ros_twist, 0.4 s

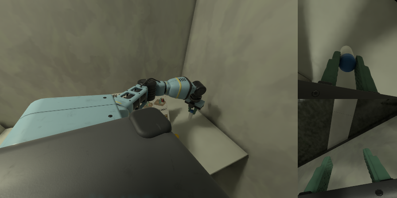R 271 -474 265, 8 -4 -100, 42 91 -1, 55. L 585 407 121, 17 5 -98, 23 -97 -1, 25. Base. Head 62 35. Camera 54 78 609, 39 72 -57, 88 -47 0

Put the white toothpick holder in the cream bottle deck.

right_twist: {linear: {x: 0.000, y: 0.000, z: 0.000}, angular: {x: 0.00, y: 0.00, z: 0.00}}
right_gripper: {position: 0.055}
left_twist: {linear: {x: -0.105, y: -0.097, z: 0.041}, angular: {x: -0.01, y: -0.02, z: -0.19}}
left_gripper: {position: 0.000}
cmd_vel: {linear: {x: 0.000, y: 0.000}, angular: {z: 0.000}}
head: {pan: 0.00, tilt: 0.00}
